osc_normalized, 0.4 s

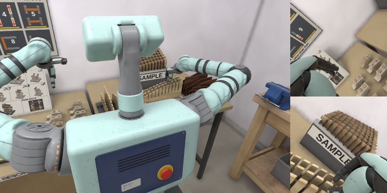R 561 -429 154, 16 7 -98, 99 -7 15, 4, tips 12 27 105, 13 52 105, 5 37 62. L 537 202 263, 0 0 -100, -100 0 0, 81, tips 13 10 103, 18 -89 104, 3 -89 105. Base. Camera -317 132 658, 77 -36 -52, -40 -92 4

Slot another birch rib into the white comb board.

[-0.001, -0.003, 0.001, 0.000, 0.000, 0.000, -0.74, 0.000, -0.231, -0.007, 0.014, 0.223, -0.006, -0.019, 0.277, 0.272, 0.000, 0.000, 0.000, 0.000, 0.000, 0.000, -1.00, 0.000, 0.000, 0.000, 0.000, 0.000, 0.000, 0.000, 0.000, 0.000, 0.000, 0.000, 0.000]
